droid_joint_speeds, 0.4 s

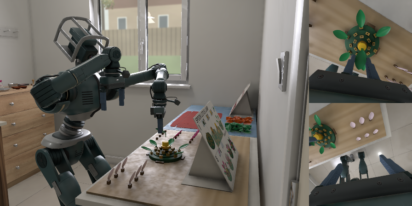R joints 99 44 -66 112 -71 115 -106, 377 -178 295, 0 0 -100, 0 -100 0, 110. L joints 107 21 -108 91 -75 79 89, 475 61 143, 2 1 -100, 38 -93 0, 31. Torso joints 330. Base. Camera 1065 -1068 496, -48 86 -17, 88 48 0

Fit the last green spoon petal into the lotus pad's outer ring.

[0.00, 0.00, 0.00, 0.00, 0.00, 0.00, 0.00, 0.00, -0.01, -0.52, -0.12, -0.63, 0.25, -0.03, 1.70, 0.76, 0.001, 0.000, 0.000, 0.000]
